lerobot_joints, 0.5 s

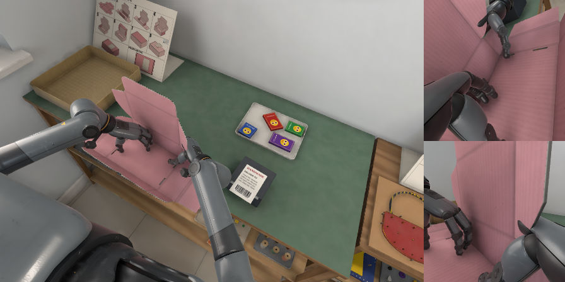R joints 7 32 -37 102 76 -27 -7, 494 2 36, -7 72 -69, 86 40 33, 57, tips 17 14 124, 27 89 125, 6 86 124, -16 85 121. L joints -1 35 -28 116 41 -60 -19, 460 137 18, 1 0 -100, -60 80 -1, 77, tips 14 0 124, 28 -92 125, 6 -95 124, -16 -90 122. Torso joints 738. Base. Camera 90 -268 773, 56 18 -81, 39 -92 7
{"right_j1.pos": 7.5, "right_j2.pos": 32.0, "right_j3.pos": -37.3, "right_j4.pos": 101.7, "right_j5.pos": 75.7, "right_j6.pos": -27.3, "right_j7.pos": -7.0, "right_grip.pos": 59, "right_thumb_x.pos": 17.3, "right_thumb_y.pos": 14.2, "right_thumb_z.pos": 124.4, "right_index_x.pos": 27.4, "right_index_y.pos": 88.9, "right_index_z.pos": 125.1, "right_middle_x.pos": 5.6, "right_middle_y.pos": 86.1, "right_middle_z.pos": 124.5, "right_ring_x.pos": -16.0, "right_ring_y.pos": 85.0, "right_ring_z.pos": 121.1, "left_j1.pos": -1.1, "left_j2.pos": 34.5, "left_j3.pos": -28.3, "left_j4.pos": 115.6, "left_j5.pos": 40.7, "left_j6.pos": -59.7, "left_j7.pos": -18.9, "left_grip.pos": 80, "left_thumb_x.pos": 13.9, "left_thumb_y.pos": 0.0, "left_thumb_z.pos": 123.7, "left_index_x.pos": 27.7, "left_index_y.pos": -92.0, "left_index_z.pos": 125.2, "left_middle_x.pos": 5.6, "left_middle_y.pos": -94.9, "left_middle_z.pos": 124.3, "left_ring_x.pos": -16.4, "left_ring_y.pos": -89.8, "left_ring_z.pos": 121.8, "t1.pos": 737.5, "forward.pos": 0.0, "left.pos": 0.0, "turn_left.pos": 0.0}

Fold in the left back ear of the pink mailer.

{"right_j1.pos": 8.0, "right_j2.pos": 30.6, "right_j3.pos": -38.5, "right_j4.pos": 98.9, "right_j5.pos": 76.4, "right_j6.pos": -26.6, "right_j7.pos": -9.0, "right_grip.pos": 67, "right_thumb_x.pos": 16.4, "right_thumb_y.pos": 4.6, "right_thumb_z.pos": 123.6, "right_index_x.pos": 27.3, "right_index_y.pos": 85.3, "right_index_z.pos": 124.2, "right_middle_x.pos": 5.6, "right_middle_y.pos": 86.4, "right_middle_z.pos": 124.3, "right_ring_x.pos": -15.9, "right_ring_y.pos": 86.3, "right_ring_z.pos": 121.1, "left_j1.pos": -0.8, "left_j2.pos": 34.1, "left_j3.pos": -28.3, "left_j4.pos": 114.0, "left_j5.pos": 41.4, "left_j6.pos": -59.2, "left_j7.pos": -19.1, "left_grip.pos": 76, "left_thumb_x.pos": 16.8, "left_thumb_y.pos": -2.9, "left_thumb_z.pos": 124.3, "left_index_x.pos": 27.6, "left_index_y.pos": -92.1, "left_index_z.pos": 125.1, "left_middle_x.pos": 5.6, "left_middle_y.pos": -94.0, "left_middle_z.pos": 124.7, "left_ring_x.pos": -16.6, "left_ring_y.pos": -94.6, "left_ring_z.pos": 121.1, "t1.pos": 736.5, "forward.pos": 0.0, "left.pos": 0.0, "turn_left.pos": 0.0}
